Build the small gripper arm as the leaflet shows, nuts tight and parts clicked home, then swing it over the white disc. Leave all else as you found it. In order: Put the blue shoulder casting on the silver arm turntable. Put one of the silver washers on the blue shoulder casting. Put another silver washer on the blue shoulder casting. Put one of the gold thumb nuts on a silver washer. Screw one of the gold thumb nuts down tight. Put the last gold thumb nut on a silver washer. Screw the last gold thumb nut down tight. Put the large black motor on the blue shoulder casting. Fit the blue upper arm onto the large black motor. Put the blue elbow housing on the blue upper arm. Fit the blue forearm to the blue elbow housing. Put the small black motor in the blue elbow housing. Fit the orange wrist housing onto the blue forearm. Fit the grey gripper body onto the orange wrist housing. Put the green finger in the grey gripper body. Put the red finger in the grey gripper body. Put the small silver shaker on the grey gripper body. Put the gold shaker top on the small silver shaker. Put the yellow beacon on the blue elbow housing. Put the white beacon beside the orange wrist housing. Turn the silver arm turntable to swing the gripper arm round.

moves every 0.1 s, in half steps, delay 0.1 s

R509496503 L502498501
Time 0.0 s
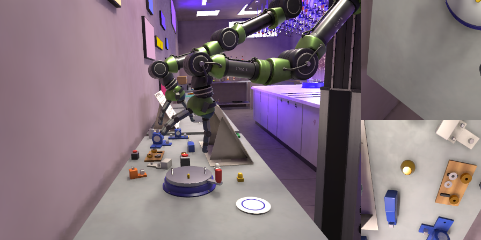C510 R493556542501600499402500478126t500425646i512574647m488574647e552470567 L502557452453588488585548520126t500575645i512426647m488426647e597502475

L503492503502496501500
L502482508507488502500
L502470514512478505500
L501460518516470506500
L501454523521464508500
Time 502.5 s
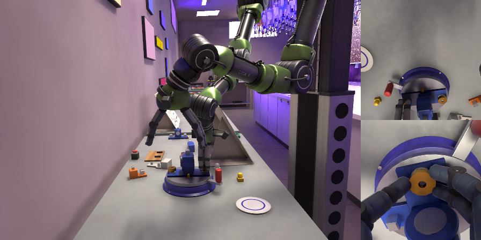C510 R518588480501600500479500402020t500481645i512517646m488519646e557496530 L494549420501600501404500529126t500575645i512426647m488426647e584512457

Rt500509497i500494498m500493498
Rt500508498i500495499
Rt500506498i500496499m500494499
hold
Rt500505499i500497499m500496499
Rt500502500i500499500m500499500
Rt500499500i500501500m500501500
Rt500498500i500502500m500502500
Rt500497500i500504500m500504500
hold
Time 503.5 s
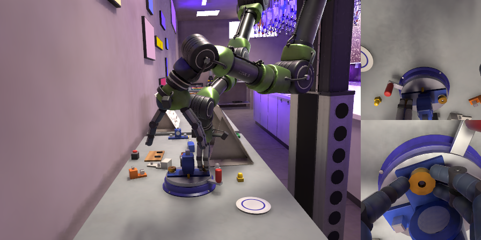C510 R518588480501600500471500404023t500479645i512518646m488520647e556495529 L494549420501600501404500529126t500575645i512426647m488426647e584512457

Rm500502500
Rt500499500i500502500
Rt500499500i500502500
Rt500499500
R503498503500498500500t500499500
R503498503500486500500
R503498503500470500500m500501500
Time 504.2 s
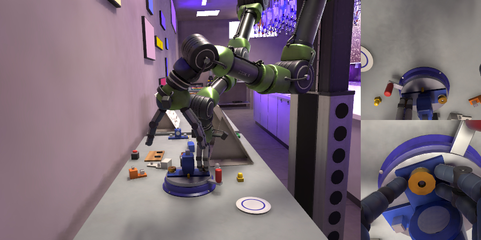C510 R518588480501600500472500404030t500476646i512523646m488523647e556495529 L494549420501600501404500529126t500575645i512426647m488426647e584512457

R504498505500458500500
R503498503500452500500
R504498505500450500500
R501498504500450500500
R501498504500450500500
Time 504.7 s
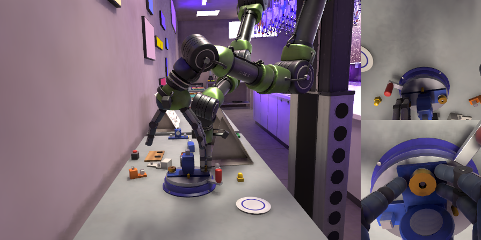C510 R519588480502600500498500400031t500476646i512523646m488524647e559498531 L494549420501600501404500529126t500575645i512426647m488426647e584512457

R501498504500450500500
R501498502499450502500
R501500504501450502500
R501500502501450502500
R501498502500452500500
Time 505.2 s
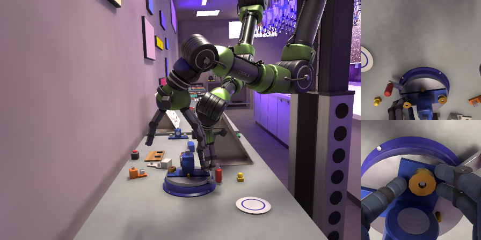C510 R518588480501600501533500406031t500476646i512523646m488524647e563502535 L493549420501600501404500529126t500575645i512426647m488426647e584512457

R502498501500466500500
hold
hold
hold
hold
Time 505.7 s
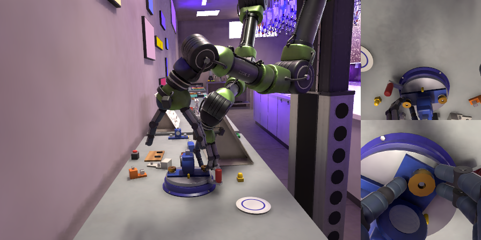C510 R519588480501600501553501415031t500476646i512523646m488524647e566504538 L494549420501600501404500529126t500575645i512426647m488426647e584511457

Rt500505500i500496500m500495500
R501498504
Rt500505500i500496500m500495500
Rt500501500i500496500m500498500
R501498504498502501500i500496500m500499499
R501498502498516501500i500496500
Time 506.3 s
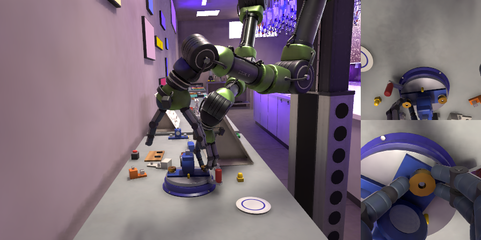C510 R519588480501600501553501415024t500479646i512519646m488521647e566504538 L493549420501600501404500529126t500575645i512426647m488426647e584511457

R501498502500532500500i500495500
R501498502500544500500t500503499i500499500m500497500
R501498502500548500500t500508498i500497499m500494499
R501498504500550500500t500511496i500495497m500492498
R501498504500550500500t500512496i500493497m500491497
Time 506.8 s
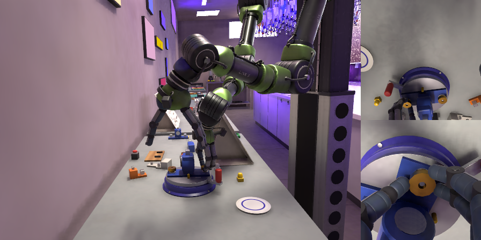C510 R519588480501600501534500406022t500480646i512516647m488520647e564502535 L494549420501600501404500529126t500575645i512426647m488426647e584511457

R501498504500550500500i500492497m500491497
R501496502500550500500m500490497
R501496502500550500500
R501496502500550500500
R501496504500550500500
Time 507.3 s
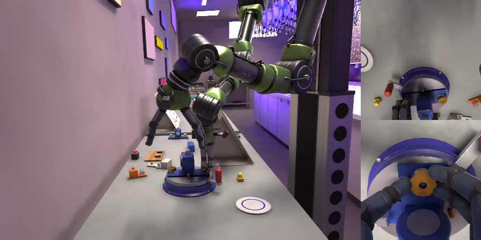C510 R519588480501600500496500400020t500481645i512516646m488520647e558497531 L494549420501600501404500529126t500575645i512426647m488426647e584512457

R501496502500548500500
R501496504500534500500
hold
R501496504
hold
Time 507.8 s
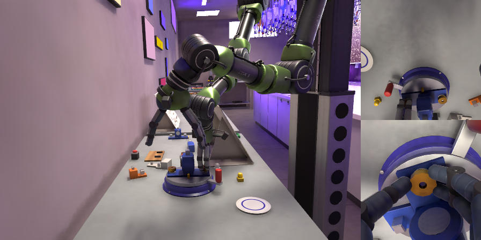C510 R519588480501600500471500404020t500482645i512516646m488520647e556495529 L493549420501600501404500529126t500575645i512426647m488426647e584512457

hold
Rt500508497i500493498m500493498
Rt500503499i500498499m500498499
Rt500499500i500501500m500501500
Rt500498500i500502500m500502500
Rt500497500i500503500m500503500
Rt500496500i500503500m500503500
Rt500497500i500503500
Rm500501500
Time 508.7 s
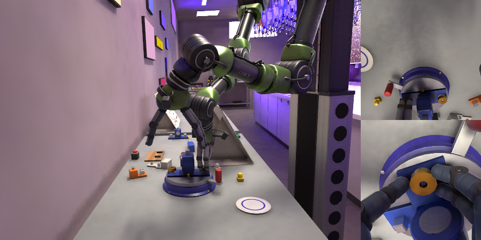C510 R519588480501600500471500404028t500477645i512520647m488524647e556495529 L493549420501600501404500529126t500575645i512426647m488426647e584512457

hold
Ri500502500m500499500
R502498501500498500500t500499500
R503498503500486500500
R501498504500470500500
R501498504500458500500
R501498502500452500500
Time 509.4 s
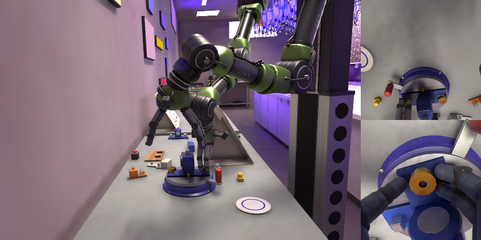C510 R519588480501600500477500403031t500476645i512523647m488524647e557496530 L493549420501600501404500529126t500575645i512426647m488426647e584512457

R503500503500450500500
R501500504498450501500
R501500504500450500500
R501500504500450500500
R501498502501450502500
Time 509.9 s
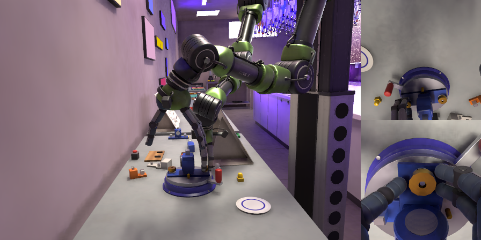C510 R518588480502600500516500401031t500476645i512523647m488523647e561500533 L494549420501600501404500529126t500575645i512426647m488426647e584512457

R501498504501450502500
R501498504499450502500
R501498504498452501500
R503498503500466500500
hold
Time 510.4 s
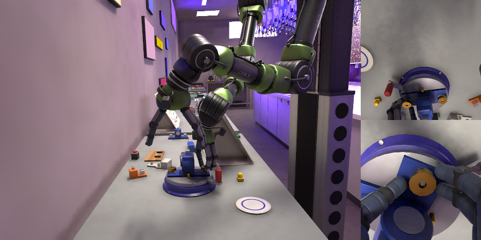C510 R518588480501600501546500411031t500476645i512523647m488523647e565504537 L494549420501600501404500529126t500575645i512426647m488426647e584512457

hold
hold
hold
R501498502t500504500i500496500m500495500
Rt500505500i500495500m500494500
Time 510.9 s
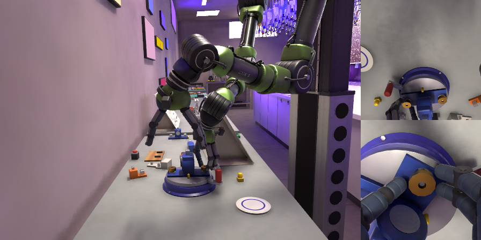C510 R518588480501600501553501415030t500476645i512523647m488523647e566504538 L493549420501600501404500529126t500575645i512426647m488426647e584511457

Ri500495500
Rt500505500i500495500m500499500
R501500504498502501500t500499500i500495500
R501500504498516501500t500499500i500495500
R501500504500530500500t500504499i500498499m500495499
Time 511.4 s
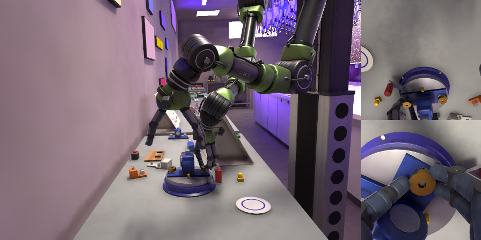C510 R518588480501600501551500414023t500479646i512517647m488521647e566504538 L494549420501600501404500529126t500575645i512426647m488426647e584511457

R501498504500544500500t500508498i500496498m500493498
R501498502500548500500t500512496i500493497m500490497
R501498502500550500500t500511496i500491497m500489497
R502498501500550500500
R502496501500550500500
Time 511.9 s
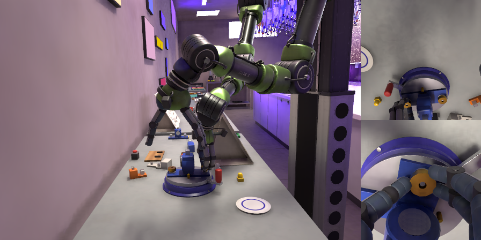C510 R519588480501600500521500402020t500481645i512516646m488519647e562501533 L493549420501600501404500529126t500575645i512426647m488426647e584511457

R501496502500550500500i500492497
R501496502500550500500
R501496504500550500500
R501496504500550500500
R501496504500548500500
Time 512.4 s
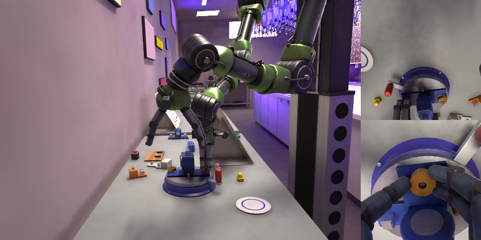C510 R519588480501600500489500401020t500481645i512516646m488519647e558497531 L494549420501600501404500529126t500575645i512426647m488426647e584512457

R501496504500534500500
hold
hold
hold
hold
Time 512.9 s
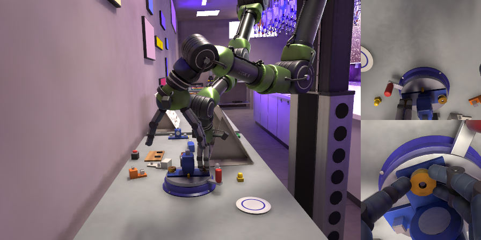C510 R519588480501600500471500404021t500481645i512517646m488520647e556496530 L494549420501600501404500529126t500575645i512426647m488426647e584512457

Rt500508497i500494498m500492497
Rt500503499i500498499m500497499
Rt500499500i500501500m500501500
R501498504500500500500t500498500i500502500m500502500
Rt500496500i500503500m500503500
Rt500496500i500504500m500504500
hold
Rt500499500i500503500
Ri500501500
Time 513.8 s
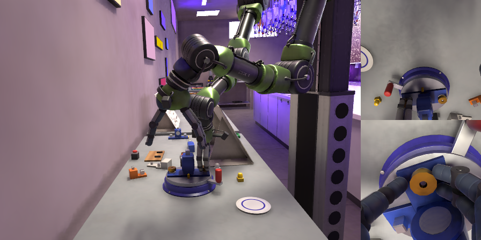C510 R519588480501600500471500404031t500476645i512522647m488525648e556495529 L493549420501600501404500529126t500575645i512426647m488426647e584512457

Ri500501500m500500499
R503496503500498500500t500499500i500501500m500499499
R503498503500484500500
R501498504500468500500m500499500
R501498502500458500500
R501498502500452500500
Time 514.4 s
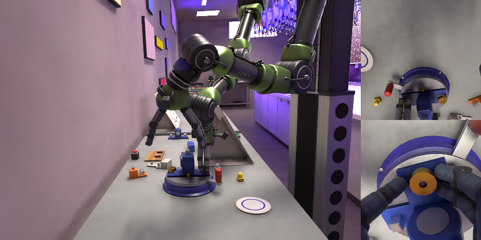C510 R519588480501600500481500402032t500475645i512523647m488524647e557496530 L493549420501600501404500529126t500575645i512426647m488426647e584512457

R501498502500450500500
R499498504500450500500
R499496504500450500500
R501498504500450500500
R501498502498450501500
